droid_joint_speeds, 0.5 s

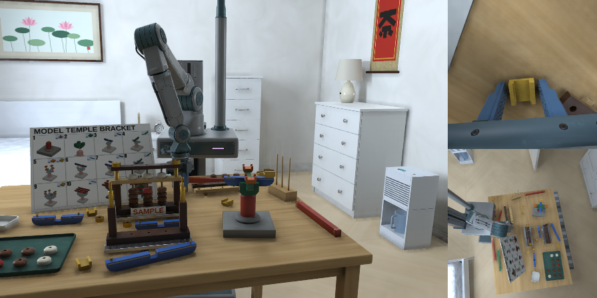R joints 24 49 21 144 55 -19 63, 334 -17 773, 0 0 -100, -79 61 0, 44. Torso joints 560. Base. Camera 1716 80 1217, -98 5 -20, 5 100 1

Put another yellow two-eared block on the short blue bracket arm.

[0.00, 0.00, 0.00, 0.00, 0.00, 0.00, 0.00, 0.70, 0.000, 0.000, 0.000, 0.000]
